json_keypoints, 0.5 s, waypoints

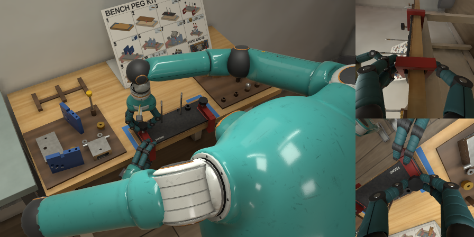R 457 115 65, 0 -1 -100, 50 87 0, 24, tips 0 -21 145, 12 18 146, -12 21 147. L 398 122 -9, 52 -85 -1, -1 0 -100, 70, tips 0 46 145, 12 -42 147, -12 -41 147. Base. Camera -203 425 934, 54 -37 -75, -53 -85 3
{"right": {"points": [455.9, 115.8, 185.2, 445.7, 95.9, 65.3, 467.4, 134.0, 65.1], "thumb": [0.0, -21.1, 145.1], "index": [11.5, 18.2, 145.9], "middle": [-11.5, 21.4, 146.7]}, "left": {"points": [335.2, 224.5, -7.7, 397.7, 122.6, -53.9, 398.4, 122.1, 36.5], "thumb": [0.0, 46.0, 145.4], "index": [11.5, -41.6, 146.7], "middle": [-11.5, -41.4, 147.2]}, "base": [0.0, 0.0, 0.000]}

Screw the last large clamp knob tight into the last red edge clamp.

{"right": {"points": [455.4, 117.6, 186.0, 441.5, 117.0, 65.9, 470.7, 115.6, 66.1], "thumb": [0.0, -7.5, 140.5], "index": [11.5, 9.6, 143.2], "middle": [-11.5, 8.4, 142.6]}, "left": {"points": [334.2, 224.9, -7.5, 397.1, 123.0, -46.0, 397.5, 122.6, 29.5], "thumb": [0.0, 19.8, 141.5], "index": [11.5, -25.8, 144.7], "middle": [-11.5, -25.5, 145.1]}, "base": [0.9, 0.1, 0.000]}
